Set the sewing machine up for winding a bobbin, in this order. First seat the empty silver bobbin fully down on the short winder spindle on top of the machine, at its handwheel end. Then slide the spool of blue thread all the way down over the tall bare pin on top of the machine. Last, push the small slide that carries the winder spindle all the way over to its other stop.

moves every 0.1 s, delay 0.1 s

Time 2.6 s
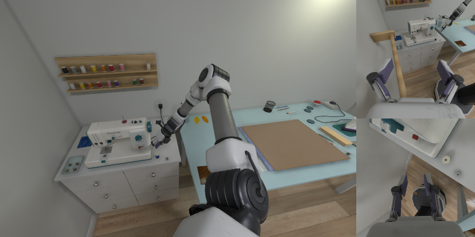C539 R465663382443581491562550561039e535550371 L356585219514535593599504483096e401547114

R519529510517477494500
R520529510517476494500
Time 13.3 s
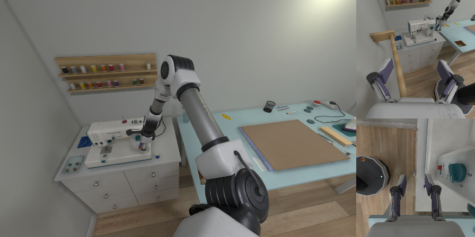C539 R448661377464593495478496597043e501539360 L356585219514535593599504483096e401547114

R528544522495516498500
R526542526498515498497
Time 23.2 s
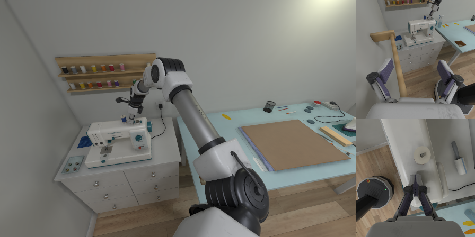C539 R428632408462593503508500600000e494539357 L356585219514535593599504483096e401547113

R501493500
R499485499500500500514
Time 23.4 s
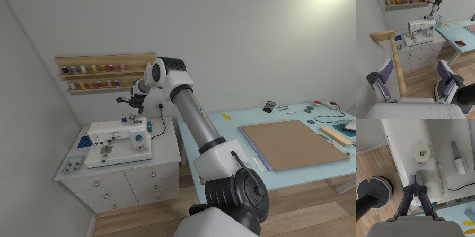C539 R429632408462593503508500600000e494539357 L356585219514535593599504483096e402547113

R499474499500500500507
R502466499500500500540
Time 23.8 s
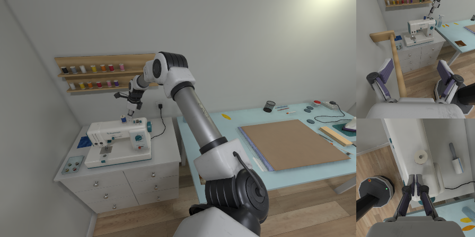C539 R428623408462593503508500600005e496534355 L356585219514535593599504483096e401547113

R508467499500500500537
R506478500
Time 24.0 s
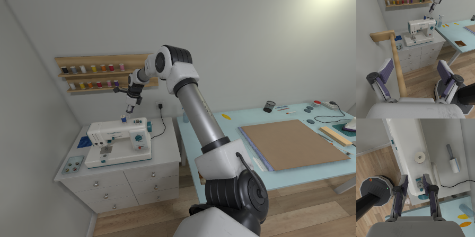C539 R429615408462593503508500600046e499530354 L356585219514535593599504483096e401547113

R504489500
hold
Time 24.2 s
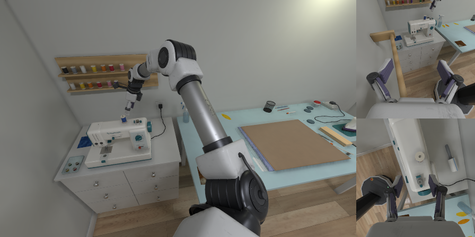C539 R430610408462592503508500600060e500527354 L356585219514535593599504483096e401547114

hold
R501500500
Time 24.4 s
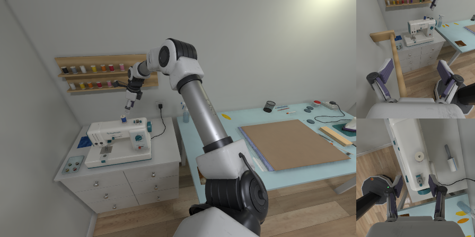C539 R430609408462593503508500600060e501527353 L356585219514535593599504483096e401547114

hold
hold
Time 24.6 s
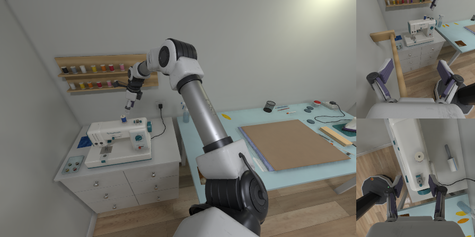C539 R430609408462593503508500600060e501527353 L356585219514535593599504483096e401547113

hold
hold
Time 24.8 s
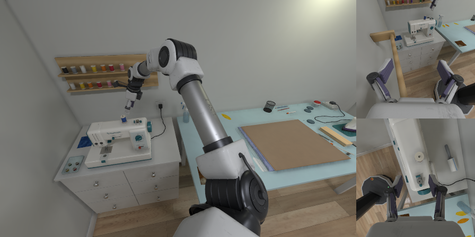C539 R430609408462593503508500600060e501527353 L356585219514535593599504483096e401547113

hold
hold
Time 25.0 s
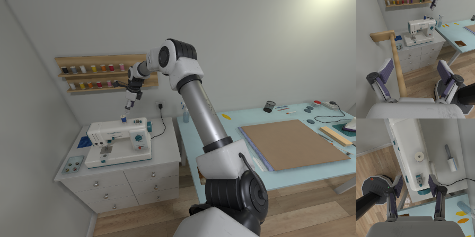C539 R430609408462593503508500600060e501527353 L356585219514535593599504483096e401547113

hold
hold
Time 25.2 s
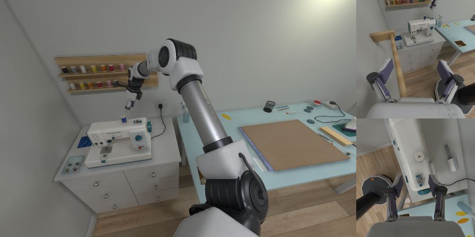C539 R430609408462593503508500600060e501527353 L356585219514535593599504483096e401547113

done
